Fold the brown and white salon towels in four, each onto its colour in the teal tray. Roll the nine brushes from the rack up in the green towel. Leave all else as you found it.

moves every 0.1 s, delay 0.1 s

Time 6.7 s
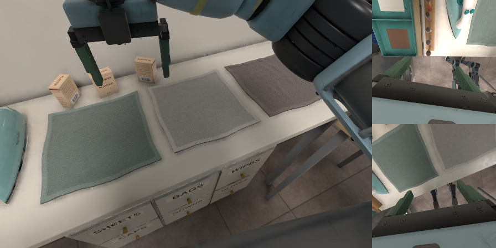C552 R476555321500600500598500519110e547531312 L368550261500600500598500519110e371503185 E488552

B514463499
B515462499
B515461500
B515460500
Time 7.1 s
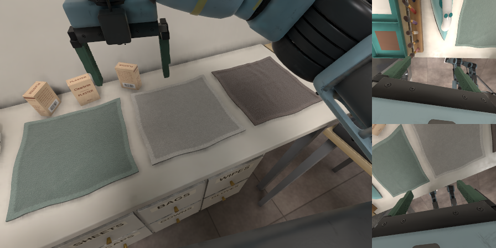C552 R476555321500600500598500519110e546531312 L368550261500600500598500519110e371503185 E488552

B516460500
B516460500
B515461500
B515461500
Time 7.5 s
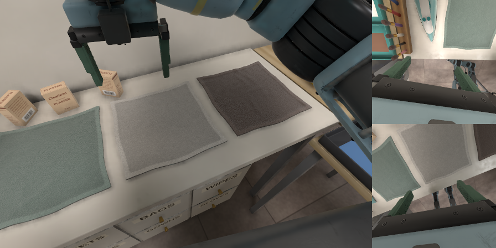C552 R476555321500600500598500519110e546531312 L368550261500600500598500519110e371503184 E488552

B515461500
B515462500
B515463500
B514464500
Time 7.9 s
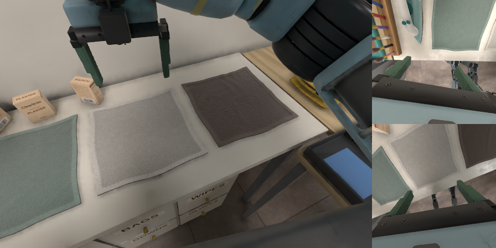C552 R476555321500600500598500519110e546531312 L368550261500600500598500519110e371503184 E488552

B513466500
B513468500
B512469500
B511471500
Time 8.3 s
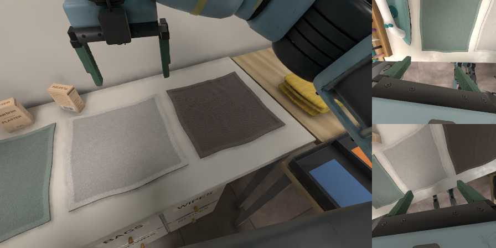C552 R476555321500600500598500519110e546531312 L368550261500600500598500519110e371503185 E488552

B510473500
B510475500
B509478500
B508481500
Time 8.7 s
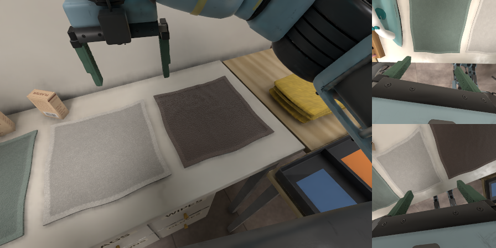C552 R476555321500600500598500519110e546531312 L368550261500600500598500519110e371503185 E488552

B507483500
B506485500
B504488500
B503491500
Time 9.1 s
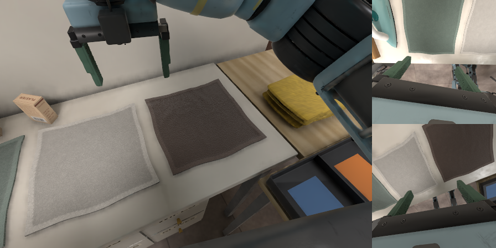C552 R476555321500600500598500519110e546531312 L368550261500600500598500519110e371503184 E488552

B502494500
hold
hold
hold
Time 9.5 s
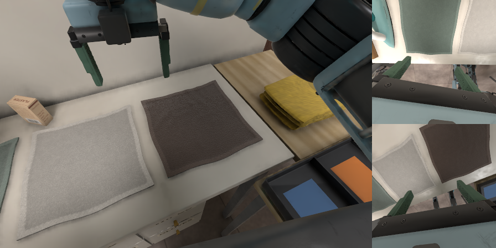C552 R476555321500600500598500519110e546531312 L368550261500600500598500519110e371503184 E488552

R516503510500508500493e520492503
R533506521500516500486e539483504 Le500500500
R540509525500520500500e545479501
R538511523500520500493e541480498
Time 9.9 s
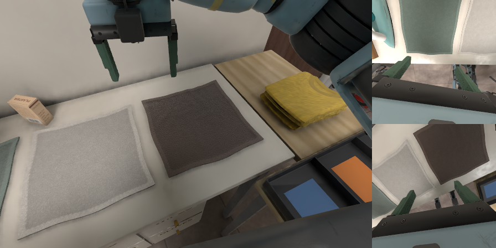C552 R483557325500600500600500507096e555528313 L369550261500600500598500519110e371503185 E488552

R535512522500520500500e537485497
R534511522500520500493e532491497
R533514521500520500500e529501498
R532516520500519500493e525507499
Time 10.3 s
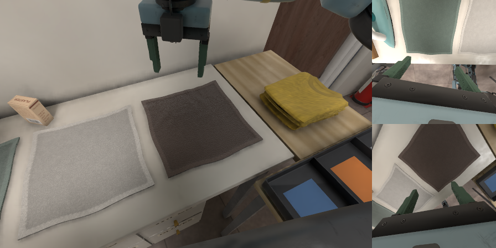C552 R499562335500600500597500477082e571522312 L368550261500600500598500519110e371503185 E488552

R529515519500519500500
R528516517500519500496
R526516516500518500500
R525518516500517500496
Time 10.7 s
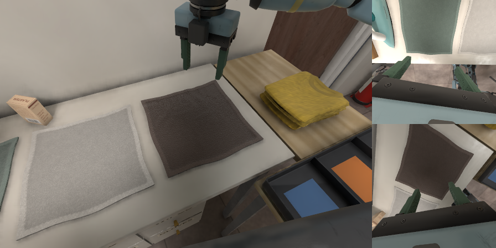C552 R512568343500600500587500450071e581525311 L369550261500600500598500519110e371503184 E488552

R524520516500516500500
R523522515500516500497
R522524514500516500500
R521525513500516500496
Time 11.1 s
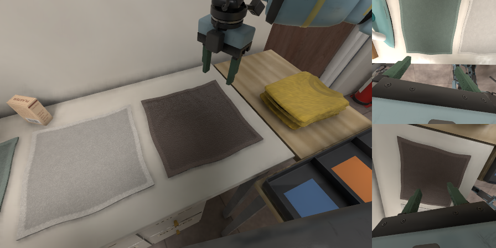C552 R523577349500600500571500430064e589529310 L368550261500600500598500519110e371503184 E488552

R520527513500517500500
R519528513500517499496
R517529511500516500500e508510498
R515528510501515500500
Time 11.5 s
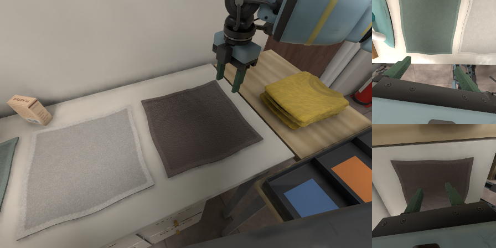C552 R532588355500600499551499414056e593535309 L368550261500600500598500519110e371503184 E488552

R510517506501509500500
R504507502500503500500
hold
hold
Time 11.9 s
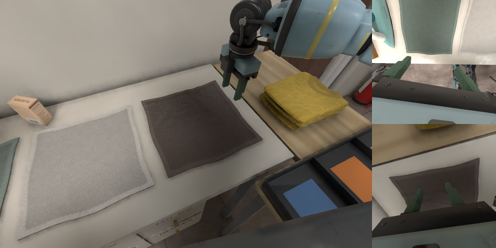C552 R536597358500600500539500408056e595539309 L368551261500600500598500519110e371503185 E488552

hold
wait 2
L500501500
L499503500500500499500
L498505500501501498500e495510499
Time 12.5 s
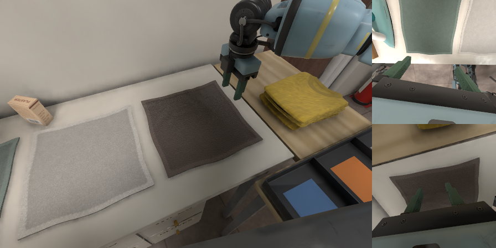C552 R536597358500600500539500408056e595539309 L368551261500600500598500519110e371503185 E488552

L498507500501501497500e493514499
L498509501501502497500e493516499
L498511502501502497500e492518500
L498514503502503496500e490521501
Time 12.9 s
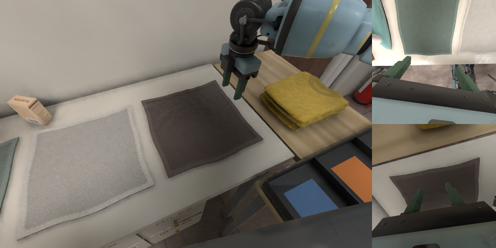C552 R536596358500600500539500408056e595538309 L368554261504600502598495517110e369508184 E488552

L499515504502503495500e489524502
L501518506502504494500e488527504
L502520508502505494500e488529507
L504520511502506494500e489531510
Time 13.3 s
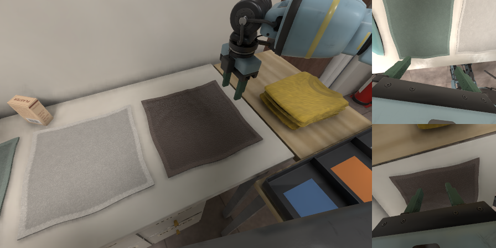C552 R536597358500600500539500408056e595539309 L368561264513599504599487511110e364519185 E488552

L507522514502507495500e489533515
L511522517502509495500e489535519
L514521521502510495500e491533523
L518521524502511495500
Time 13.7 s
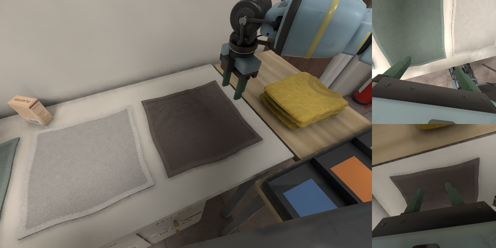C552 R536597358500600500539500408056e595539309 L371571270521598505598479499110e359533191 E488552

Re500501501 L521520527502512495500e495533531
R500498500 L524517531503513495500e497530536
L529517534503513495500e500527540
L533516536502513496500e503525543
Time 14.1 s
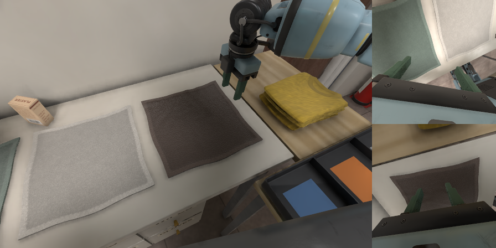C552 R536597358500600500539500408056e595539309 L381579283530595503594472480110e357547205 E488552

L536513538503514496500e506521547
L539511539503514496500e509517548
L542510539502513496500e513514549
L545507539502513497500e516509550
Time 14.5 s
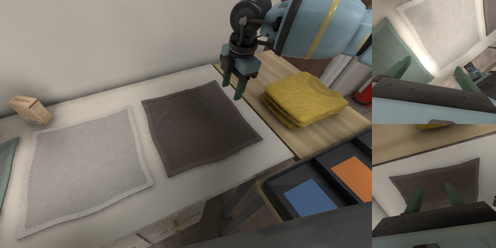C552 R536597358500600500539500408056e595539309 L398584299536593500586467460110e360556225 E488552

L548506537502513498500e519506550
L550505535502512499500e523503549
L552503533502512500500e526498547
L552502530502513501500e528495545
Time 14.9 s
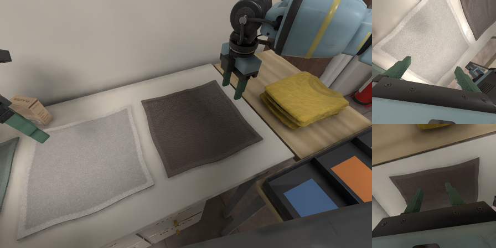C552 R536596358500600500539500408056e595539309 L419587315538592494575466444110e368560247 E488552

L551501526502513503500e530493543
L550499523503512504500e532489539
L549498520503511505500e533487535
L547498518503511505500e534485532
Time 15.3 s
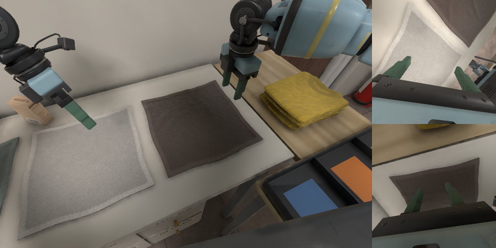C552 R536597358500600500539500408056e595539309 L441587326532594490565471429110e382556266 E488552

L545499515503511506500e534485529
L542497512504510507500e533484525
L539498510504509507500e532485522
Re499497500 L535496509504509507500e531484518
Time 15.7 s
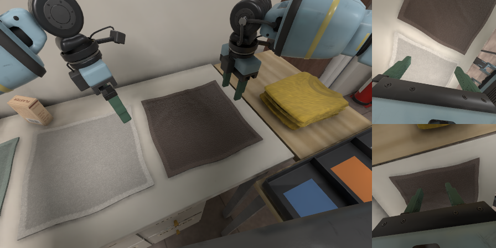C552 R536597358500600500539500408056e595539309 L460586331521597491555480419110e397550279 E488552

L532497507504508507500e530485515
L528497506504507506500e527485512
L525499504504506506500e524487509
L522498504504506506500e523488507
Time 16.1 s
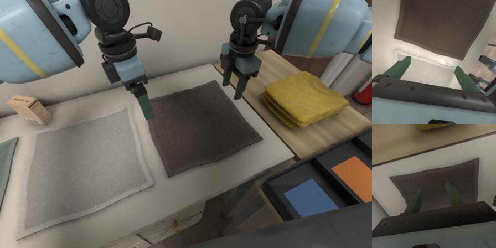C552 R536596357500600500539500408056e595538308 L474585334510599494546490412110e410542285 E488552

L518498503503505505500e520490506
L515499502502504504500e517492505
L512499502502503503500e513494503
L509497502502502503500e511494502
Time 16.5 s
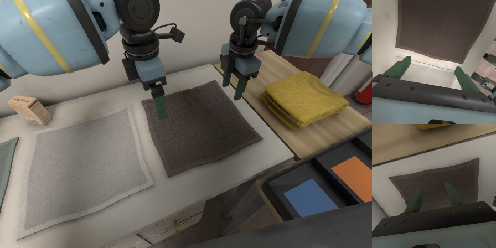C552 R536596357500600500539500408056e595538308 L481584335502600498540497409110e419538288 E488552

L505500501501501502500e506496501
L503501500501501501500
hold
hold
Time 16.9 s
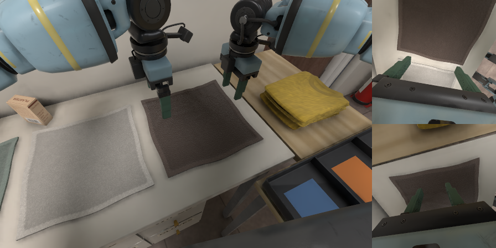C552 R536596357500600500539500408056e595538308 L484584335500600500539500408110e423536289 E488552

hold
R500507500 L500513500500500500491
R500513500 L500525500500500500482
R500516500 L499529500
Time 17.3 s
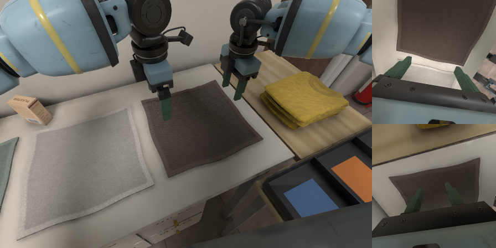C552 R536598357500600500539500408056e595538309 L484587335500600500538500408100e423537289 E488552

R500514499 L500526500500500500490
R500513499 L500525499
R500513500 L501523499500500499491
R500512500 L500521500
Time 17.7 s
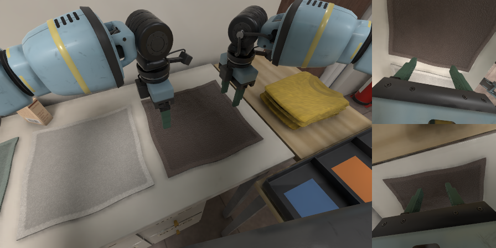C552 R536604357500600500539500408056e595541309 L484599335500600500539500408076e422544289 E488552

R500511499 L500519500500499500491
R500510499 L500518500
R500509500 L500516500500500500491e501505500
R500508500 L500513500
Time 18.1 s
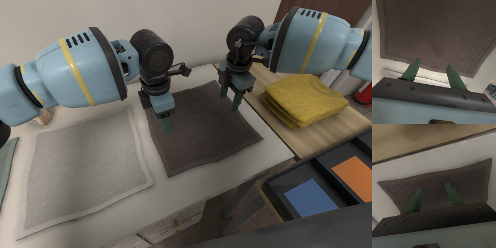C552 R536609357500600500539500408056e595544309 L484607335500600500539500408058e422549289 E488552

R500508500 L500510500
R500507500 L500510500
R500506500 L501508500
R500505500 L501507500
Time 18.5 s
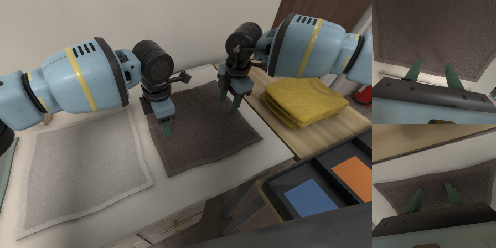C552 R536612357500600500539500408056e595545309 L484612335500600500539500408056e422551289 E488552

R500505500 L500506500
R499504500 L499504500
R500503500 L499503500
R500501500
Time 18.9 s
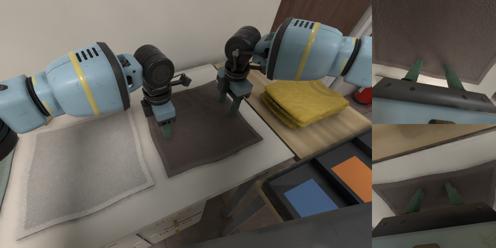C552 R536614357500600500539500408056e595546309 L484614335500600500539500408056e423552289 E488552

hold
hold
R500501500 L500501500
R500502500 L500502500
R500503500 L500503500
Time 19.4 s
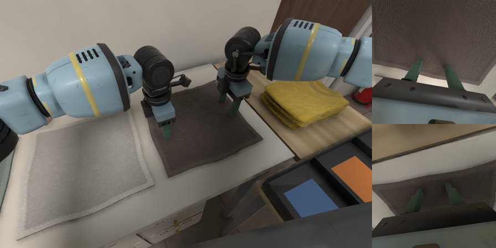C552 R536614357500600500539500408056e595547309 L484615335500600500539500408056e422553289 E488552

R500503500 L501503500
R500503500 L501503500
R500503500 L500502500
L500502500
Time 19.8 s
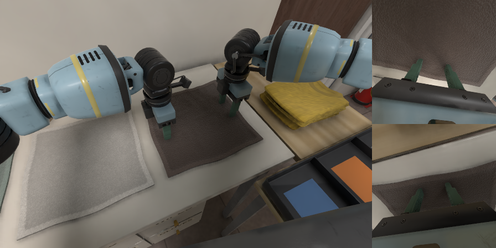C552 R536615357500600500539500408056e595547309 L484615335500600500539500408056e423553289 E488552

hold
hold
R500502500500500500494 L500502500500500500494
hold
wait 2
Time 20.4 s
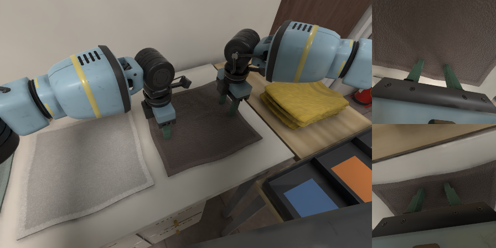C552 R536615357500600500539500408050e595547309 L484615335500600500539500408050e423553289 E488552

R500502500500500500494 L500502500499500500494
hold
L500502500500500500500
hold
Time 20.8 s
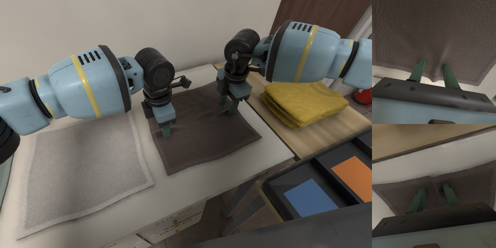C552 R536615357500600500539500408044e595547309 L484615335500600500539500408044e423553289 E488552

R500502500499500500494 L500502500500500500494
hold
hold
hold
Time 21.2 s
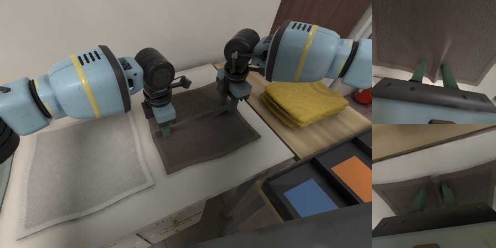C552 R536615357500600500539500408038e594547309 L484615335500600500539500408038e423553289 E488552

R501502500500500500495 L500502500500500500495
hold
R501503500
hold
R501502500500500500494 L500502500499500500494
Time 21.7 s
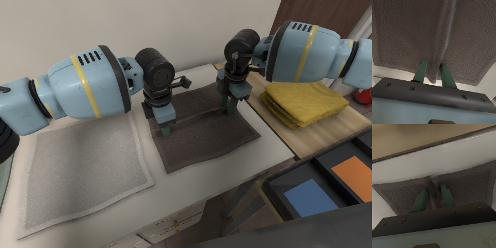C552 R536616357500600500539500408034e595547309 L484615335500600500539500408033e423553289 E488552

hold
R500503500
hold
R500503500500500499494 L500502500500500500494
hold
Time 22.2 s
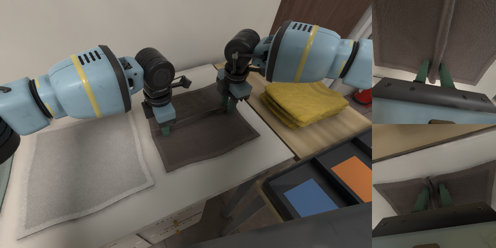C552 R536616357500600500539500408028e595547309 L484615335500600500539500408027e423553289 E488552

hold
hold
R501503500499500500495 L500502500500500500495
hold
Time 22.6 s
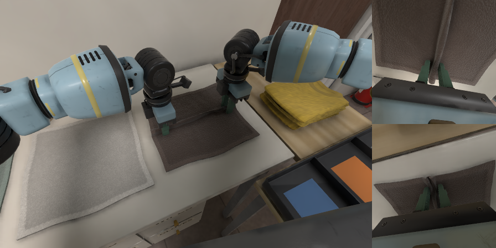C552 R536615357501600500539500408017e594547309 L484615335500600500539500408017e423553289 E488552

hold
hold
R500503500500500500493 L499502500500500500494
hold
hold
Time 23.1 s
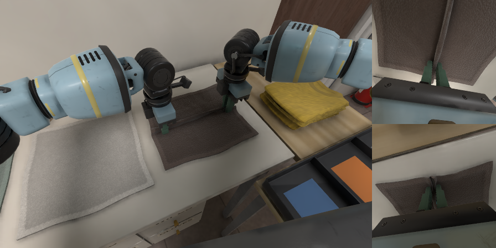C552 R536615357500600500539500408012e594547309 L484615335500600500539500408011e423553289 E488552

hold
R501503500500500500496 L500502500499500500496
hold
hold
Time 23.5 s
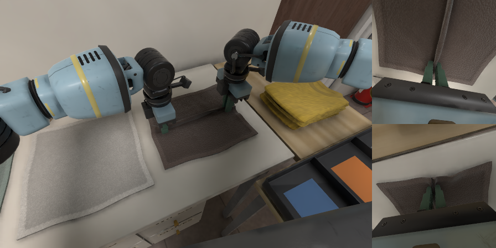C552 R536615357500600500539500408009e594547309 L484615335500600500539500408008e423553289 E488552

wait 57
R501497500 L499496500
R501490500 L500490500
R500486500 L500486501
R500484500 L500485500
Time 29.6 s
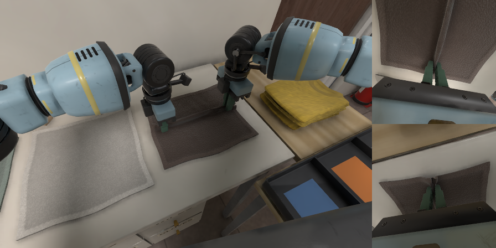C552 R536613357500600500539500408008e595546309 L484613335500600500539499408008e423552288 E488552

R500485501 L499485500
R500486501 L499485500
R501486500 L500485500
R501485500e500490499 L500486500e499489500
